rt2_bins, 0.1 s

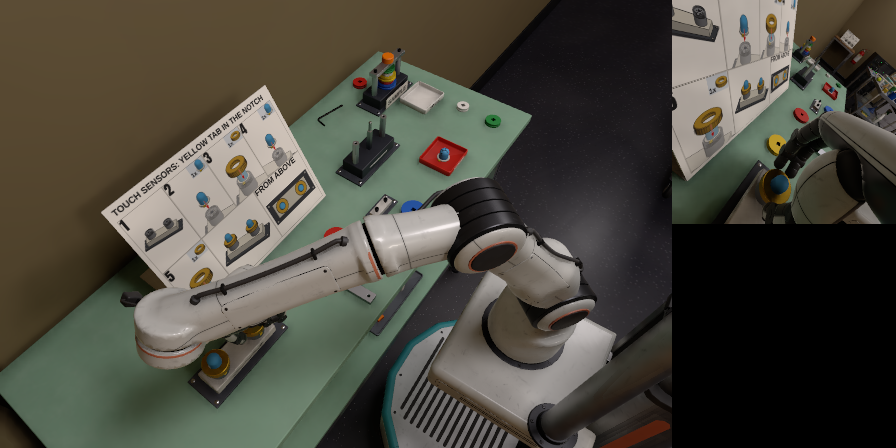R 495 345 926, 0 0 -100, 9 -100 0, 47, tips 22 32 177, 34 101 178, 9 99 178, -14 61 80, -31 59 72. Camera 134 556 1749, 35 -47 -81, -82 -57 -2

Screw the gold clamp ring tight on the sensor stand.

0 128 128 128 128 128 128 141 128 129 127 128 128 128 128 128 128 128 127 129 127 128 128
